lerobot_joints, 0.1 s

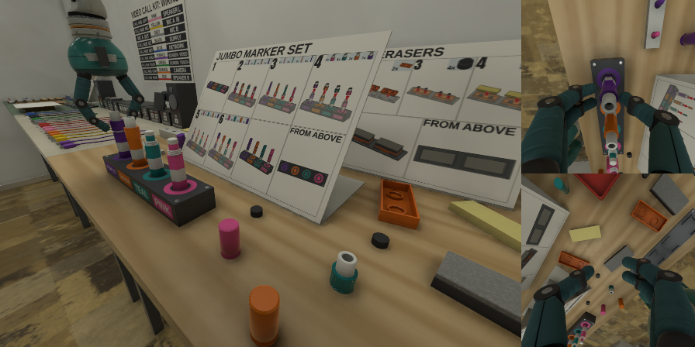R joints 129 51 -90 89 -66 87 23, 504 -74 242, 0 0 -100, -76 -65 0, 39, tips 0 -29 145, 12 28 146, -12 28 146. L joints 107 123 -105 103 -76 74 -8, 326 580 119, 0 0 -100, 99 -12 0, 32, tips 0 25 145, 12 -24 146, -12 -24 146. Torso joints 435. Base. Head 40 25. Camera 174 59 205, 70 58 -42, 64 -77 0
{"right_j1.pos": 128.6, "right_j2.pos": 50.7, "right_j3.pos": -90.1, "right_j4.pos": 89.3, "right_j5.pos": -66.0, "right_j6.pos": 86.7, "right_j7.pos": 22.8, "right_grip.pos": 31, "right_thumb_x.pos": 0.0, "right_thumb_y.pos": -28.6, "right_thumb_z.pos": 145.4, "right_index_x.pos": 11.5, "right_index_y.pos": 27.5, "right_index_z.pos": 146.3, "right_middle_x.pos": -11.5, "right_middle_y.pos": 27.8, "right_middle_z.pos": 146.3, "left_j1.pos": 106.8, "left_j2.pos": 122.6, "left_j3.pos": -104.6, "left_j4.pos": 102.9, "left_j5.pos": -76.2, "left_j6.pos": 73.9, "left_j7.pos": -8.0, "left_grip.pos": 25, "left_thumb_x.pos": 0.0, "left_thumb_y.pos": 24.9, "left_thumb_z.pos": 145.4, "left_index_x.pos": 11.5, "left_index_y.pos": -24.1, "left_index_z.pos": 146.5, "left_middle_x.pos": -11.5, "left_middle_y.pos": -23.5, "left_middle_z.pos": 146.4, "t1.pos": 434.8, "forward.pos": 0.0, "left.pos": 0.0, "turn_left.pos": 0.0, "pan.pos": 39.9, "tilt.pos": 24.6}

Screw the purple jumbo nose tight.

{"right_j1.pos": 128.8, "right_j2.pos": 50.8, "right_j3.pos": -90.0, "right_j4.pos": 89.4, "right_j5.pos": -66.0, "right_j6.pos": 86.8, "right_j7.pos": 22.8, "right_grip.pos": 31, "right_thumb_x.pos": 0.0, "right_thumb_y.pos": -28.2, "right_thumb_z.pos": 145.3, "right_index_x.pos": 11.5, "right_index_y.pos": 27.1, "right_index_z.pos": 146.2, "right_middle_x.pos": -11.5, "right_middle_y.pos": 28.0, "right_middle_z.pos": 146.2, "left_j1.pos": 106.4, "left_j2.pos": 122.7, "left_j3.pos": -104.0, "left_j4.pos": 102.7, "left_j5.pos": -75.9, "left_j6.pos": 74.1, "left_j7.pos": 19.8, "left_grip.pos": 25, "left_thumb_x.pos": 0.0, "left_thumb_y.pos": 24.3, "left_thumb_z.pos": 145.3, "left_index_x.pos": 11.5, "left_index_y.pos": -24.7, "left_index_z.pos": 146.4, "left_middle_x.pos": -11.5, "left_middle_y.pos": -24.0, "left_middle_z.pos": 146.3, "t1.pos": 434.2, "forward.pos": 0.0, "left.pos": 0.2, "turn_left.pos": 0.0, "pan.pos": 39.8, "tilt.pos": 24.6}
